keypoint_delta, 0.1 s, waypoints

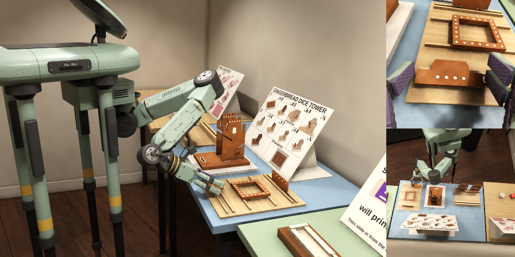R 76 525 966, 86 48 18, 26 -12 -96, 100. Base. Camera 1418, 0 32 95, 100 -1 0

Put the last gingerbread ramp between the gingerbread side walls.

R500500499502498489497501516 B500500500
